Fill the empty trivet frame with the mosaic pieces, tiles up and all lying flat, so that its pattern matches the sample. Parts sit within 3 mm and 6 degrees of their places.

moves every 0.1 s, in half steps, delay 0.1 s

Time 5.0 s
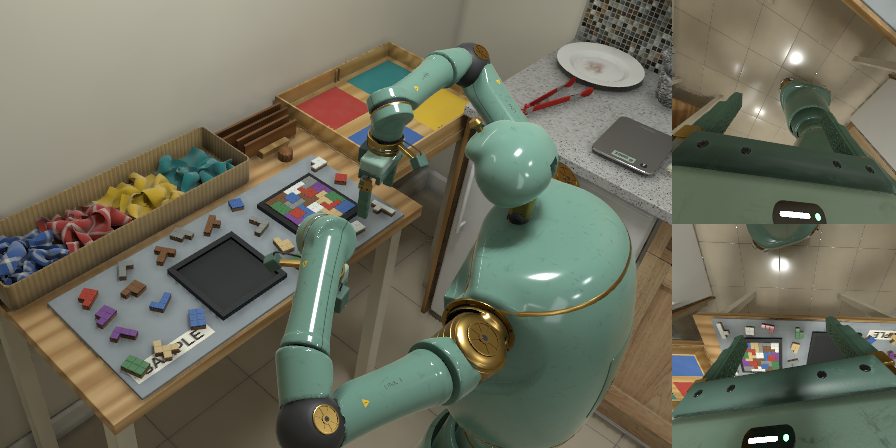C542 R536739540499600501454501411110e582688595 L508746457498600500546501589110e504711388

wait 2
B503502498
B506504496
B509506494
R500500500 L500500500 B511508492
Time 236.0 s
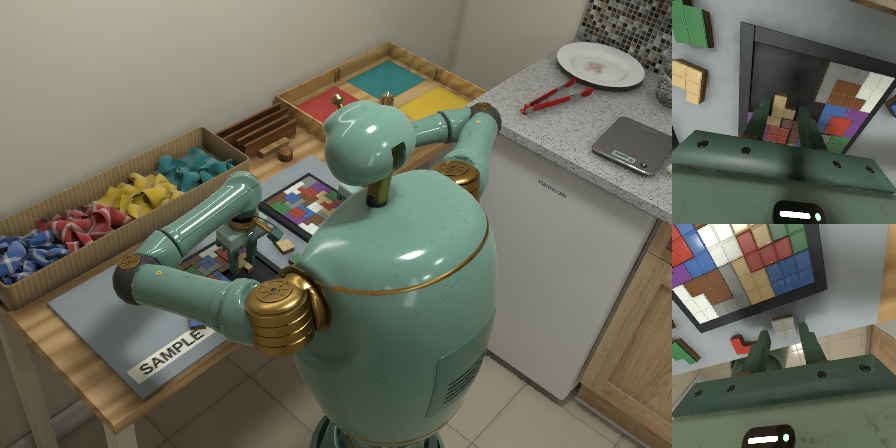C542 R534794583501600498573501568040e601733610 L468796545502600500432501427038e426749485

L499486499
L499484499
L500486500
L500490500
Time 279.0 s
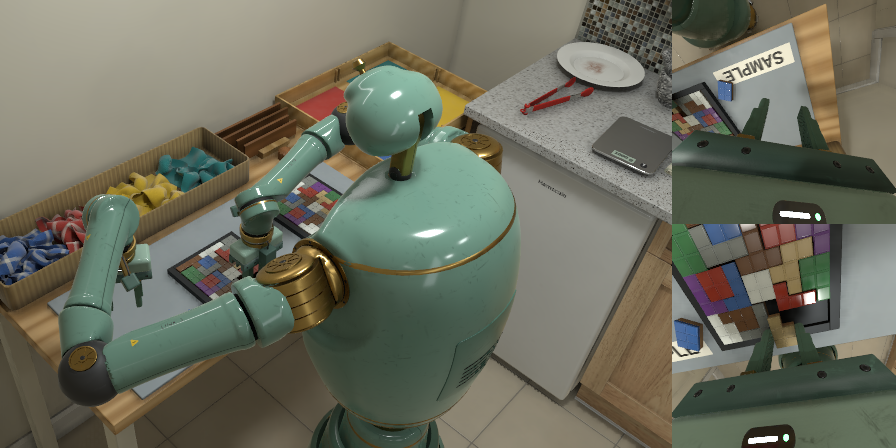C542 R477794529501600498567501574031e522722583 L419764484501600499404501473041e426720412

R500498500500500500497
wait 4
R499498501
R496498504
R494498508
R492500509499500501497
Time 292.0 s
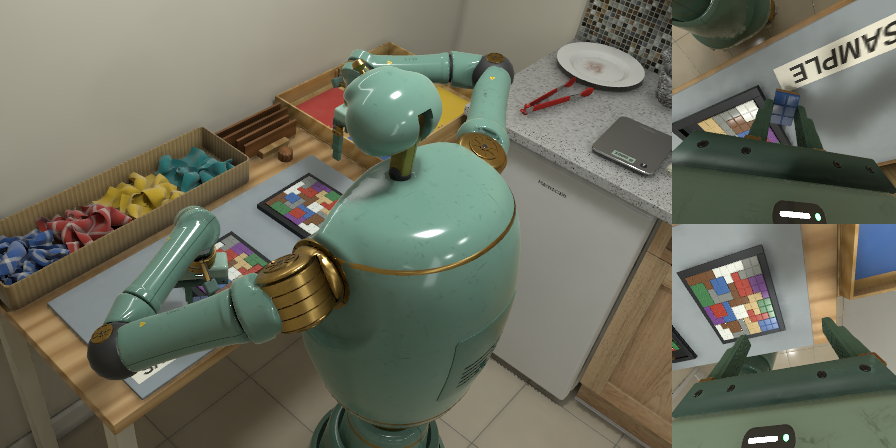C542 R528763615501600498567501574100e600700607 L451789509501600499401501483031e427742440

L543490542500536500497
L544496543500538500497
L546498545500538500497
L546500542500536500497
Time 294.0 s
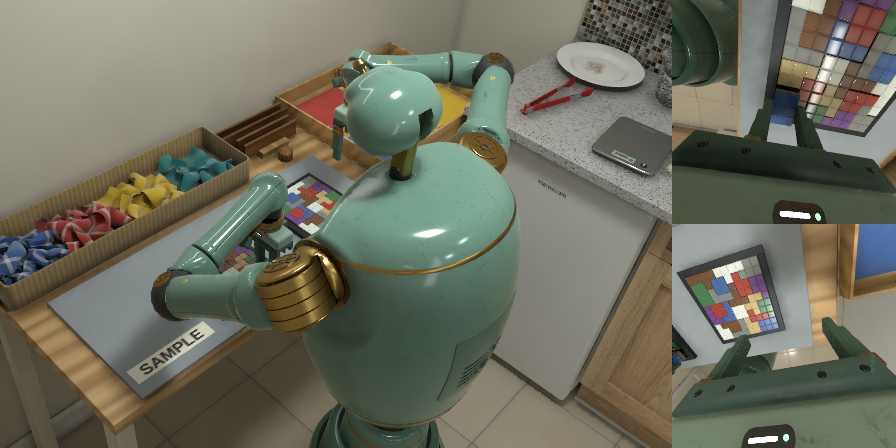C542 R529763615501600498567501574100e600700607 L483792540501600498427502568031e444752479

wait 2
L500502497
L500504497
L499506499
L500506500
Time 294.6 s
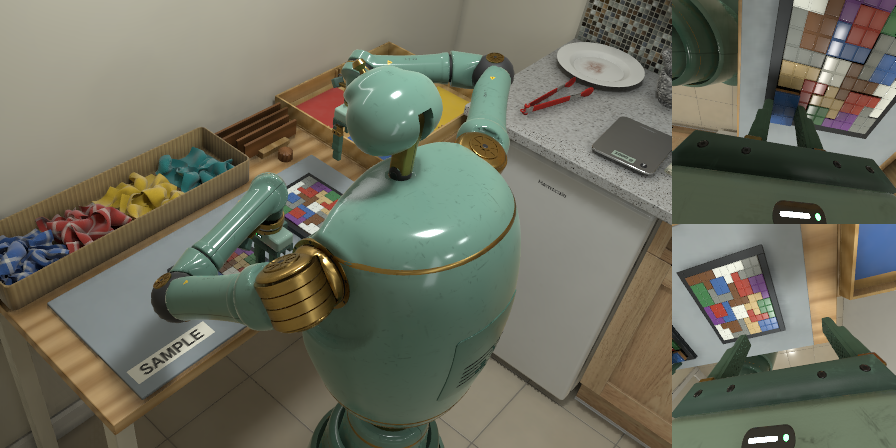C542 R528763615501600498567501574100e600700607 L483792539501600498427502568031e444752479

L500506500
L499504499
hold
hold
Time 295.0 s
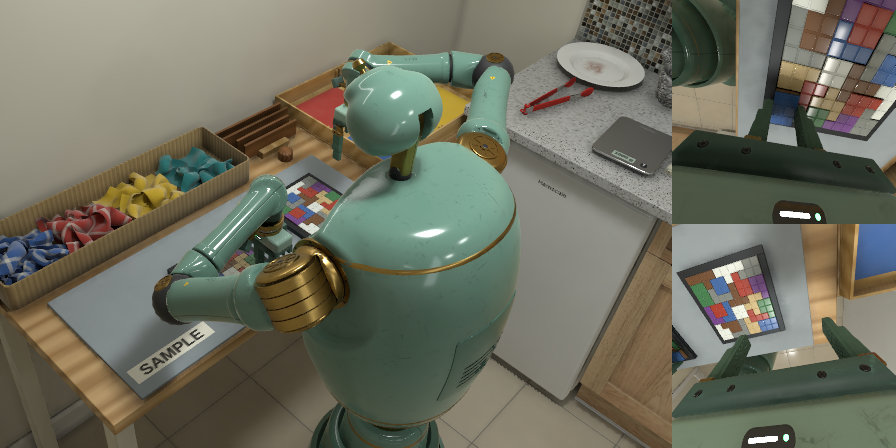C542 R528763615501600498567501574100e600700607 L483794539501600498427502568031e445753478

L500498500
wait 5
L499500499
L499502499
L499504499
L500506500
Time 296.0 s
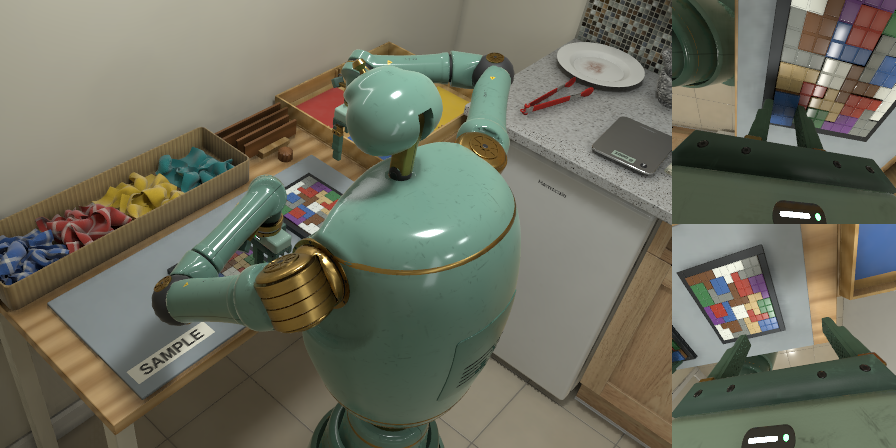C542 R528763615501600498567501574100e600700607 L482794539501600498427502568031e445753478

hold
hold
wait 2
L501500499500502500515
L501500499500502500508
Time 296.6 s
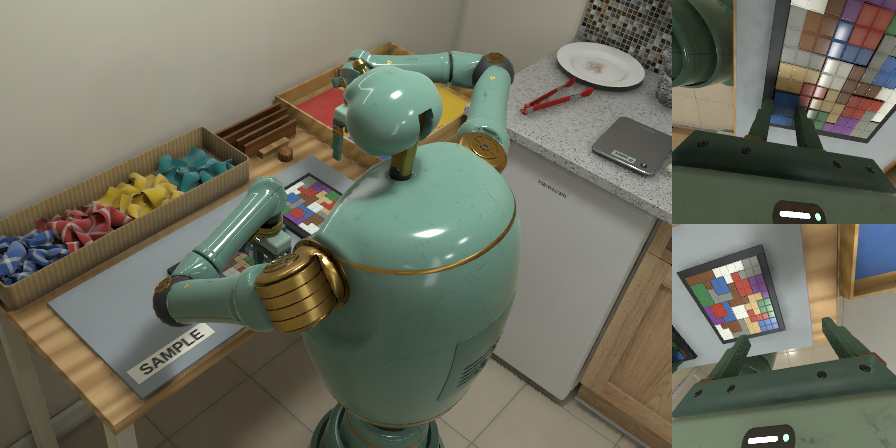C542 R528763615501600498567501574100e600700607 L482795539501600498427502568031e445754478

hold
hold
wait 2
L500496500
L500492500
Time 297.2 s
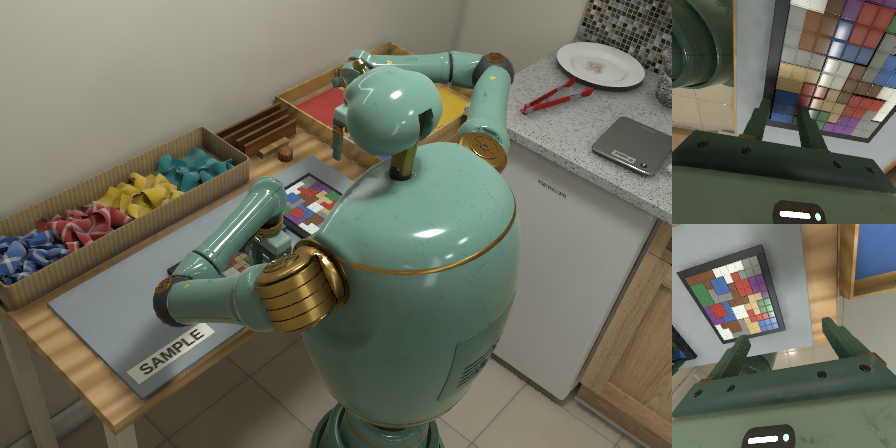C542 R528763615501600498567501574100e600700607 L482795539501600498427502569039e445754478

L500484500
L500476497
L502474496
L501478499
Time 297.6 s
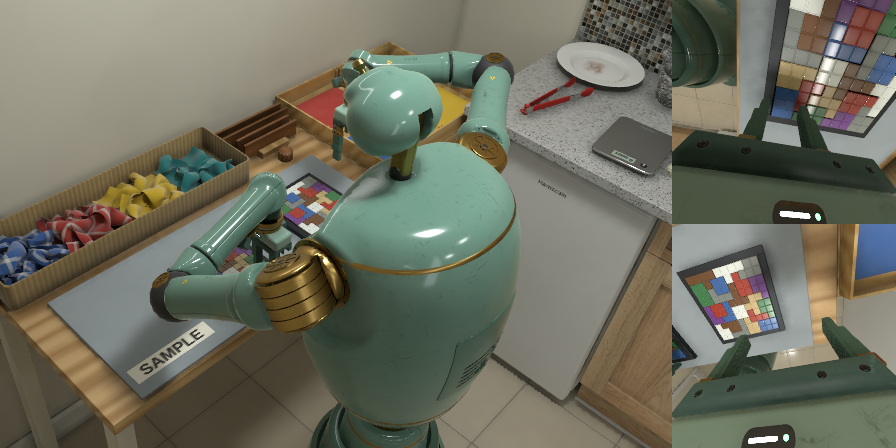C542 R528763615501600498567501574100e600700607 L482791539501600498427502569039e444752478

L501484499
hold
hold
hold
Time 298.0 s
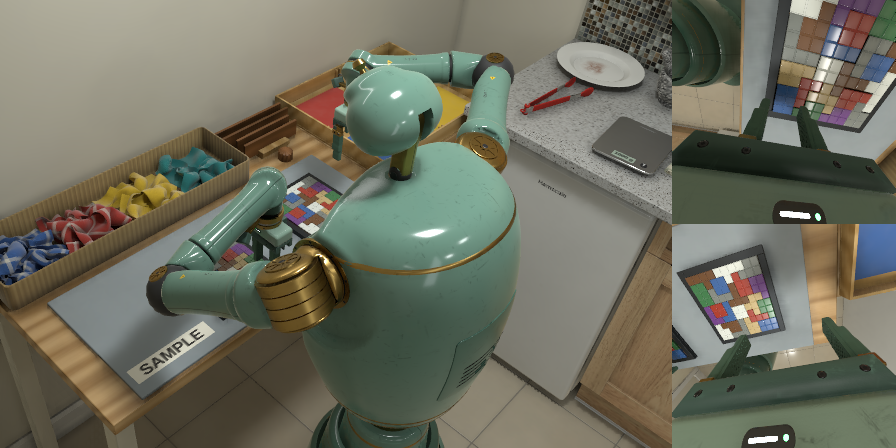C542 R528763615501600498567501574100e600700607 L482788539501600498427502569039e442749480

L491496492500494500540
L478490485500486500540
L465484475500478500540
L455480468500474500526
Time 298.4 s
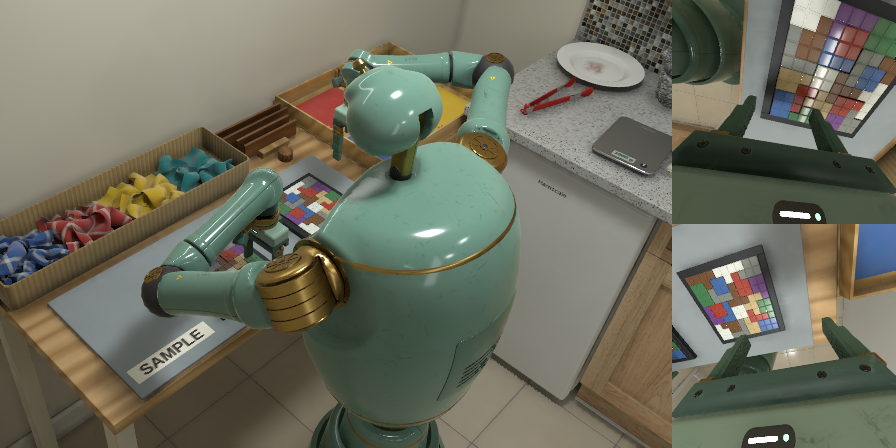C542 R528763615501600498567501574100e600700607 L478787536501600498422502562079e439747476

L446476460500470500500e463478453
L440474457499466501500e463476447
L439474456499464501500e463472444
L439474456500464500500
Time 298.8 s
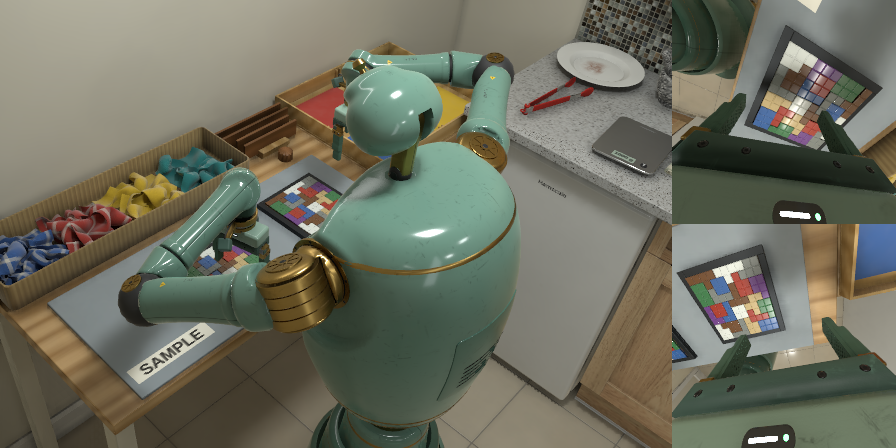C542 R528763615501600498567501574100e600700607 L468782529501600499411501545100e433743468

L439474456500464500500
L439474456499464501500
L440476454499464501500
L439476456500464500500
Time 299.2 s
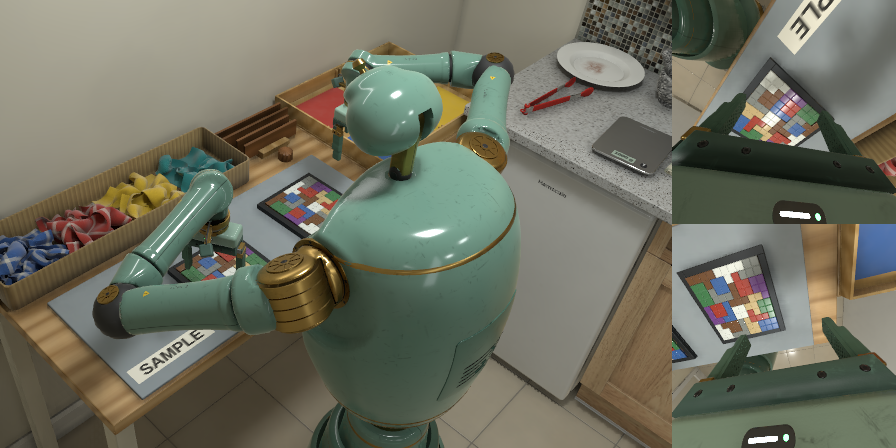C542 R528763615501600498567501574100e600700607 L455777520501600499402501520100e426737456

L439474456500464500500
L442472456499464499500
L439472456499464499500
L436474455500464500500
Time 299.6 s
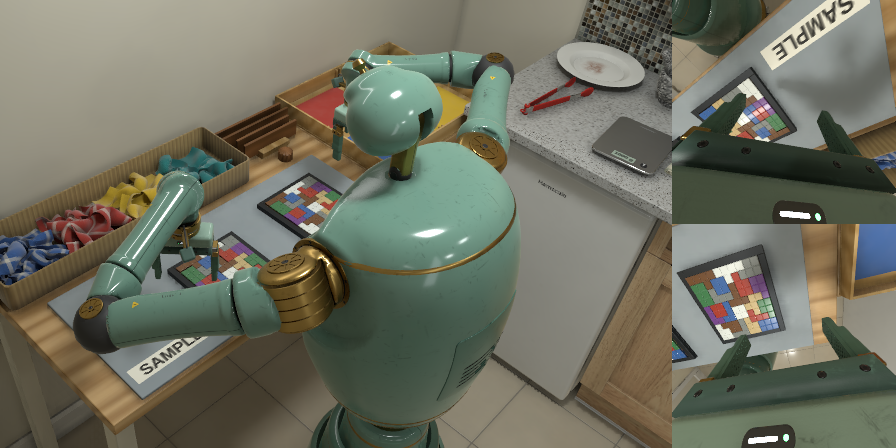C542 R528763615501600498567501574100e600700607 L442772511502600499400502494100e422730443

L437476454499466501500
L436476455499466501500
L441476459500468500500
L448478463500470500500
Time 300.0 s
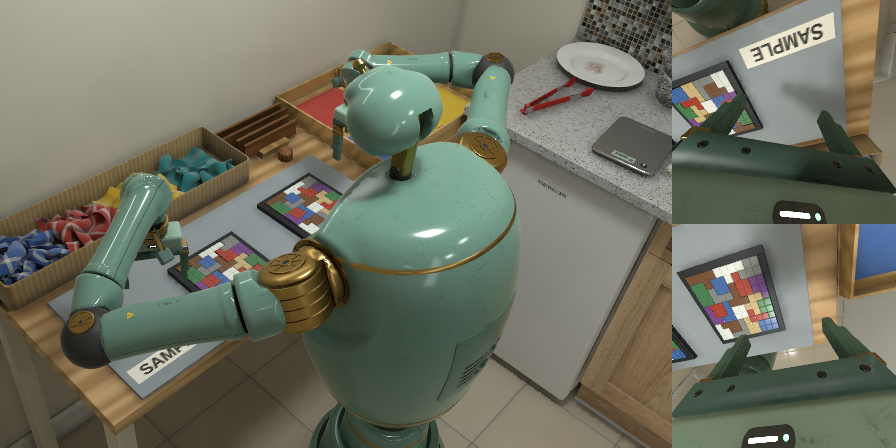C542 R528763615501600498567501574100e600700607 L428767502502600500405502469100e422724431

L461482471499476501500
L471488480499484501500
L485494489500492500500
L496496496
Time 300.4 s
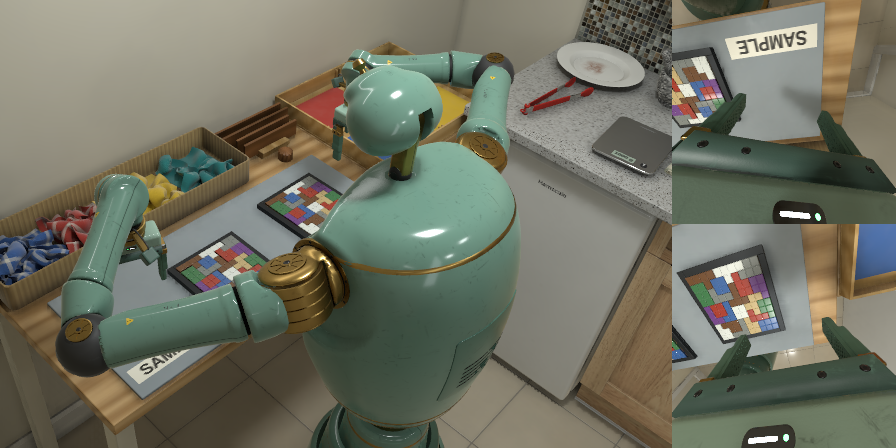C542 R528763615501600498567501574100e600700607 L420763497502600500411502454100e422720424

hold
hold
hold
hold
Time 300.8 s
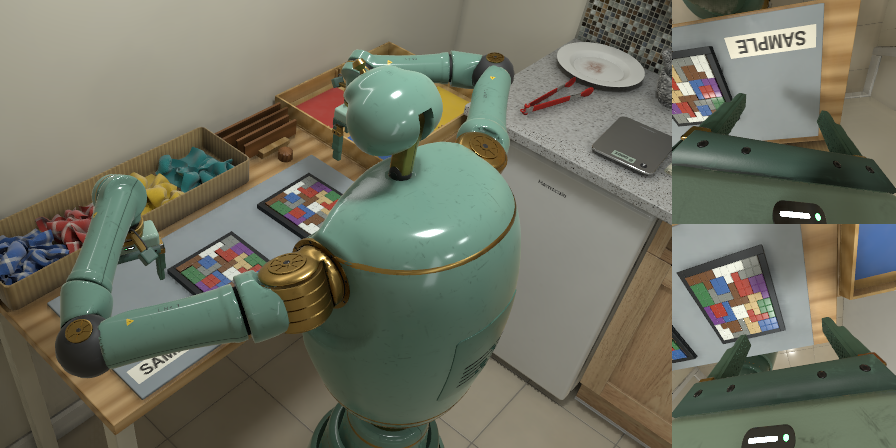C542 R528763615501600498567501574100e600700607 L420763496502600500411502454100e422720424

hold
hold
hold
hold
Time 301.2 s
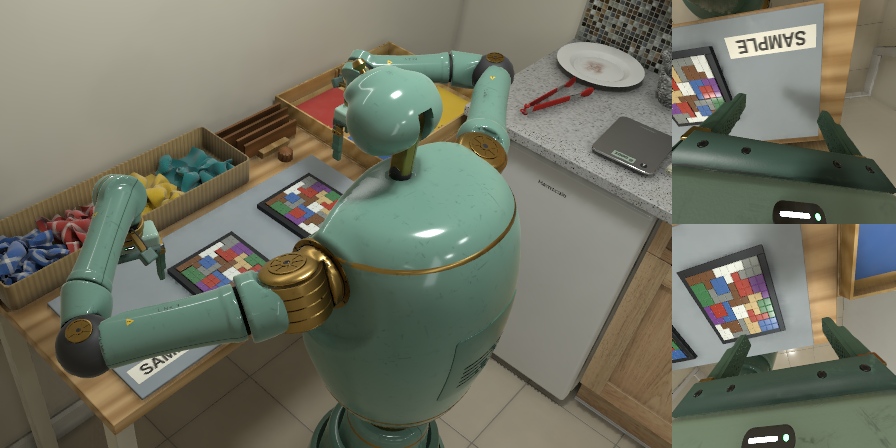C542 R528763615501600498567501574100e600700607 L420763497502600500411502454100e422720424

done
